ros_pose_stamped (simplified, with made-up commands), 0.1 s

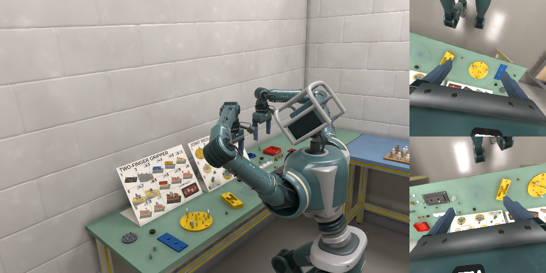R 377 -178 351, 0 0 -100, 0 100 0, 110. L 310 169 357, 0 0 -100, 0 100 0, 110. Base. Camera -431 1159 861, 64 -71 -31, -76 -65 -6
right_pose: {position: {x: 0.3773, y: -0.1781, z: 0.3513}, orientation: {x: 0.000, y: -1.000, z: 0.000, w: 0.000}}
right_gripper: {position: 0.1100}
left_pose: {position: {x: 0.3098, y: 0.1692, z: 0.3572}, orientation: {x: 0.001, y: -1.000, z: 0.000, w: 0.000}}
left_gripper: {position: 0.1100}
base: {forward: 0.0000, left: 0.0000, turn_left: 0.000}

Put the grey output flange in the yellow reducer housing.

right_pose: {position: {x: 0.3768, y: -0.1781, z: 0.3514}, orientation: {x: 0.000, y: -1.000, z: 0.000, w: 0.000}}
left_pose: {position: {x: 0.3092, y: 0.1695, z: 0.3574}, orientation: {x: 0.001, y: -1.000, z: 0.000, w: 0.000}}
base: {forward: 0.0516, left: 0.0127, turn_left: 0.051}
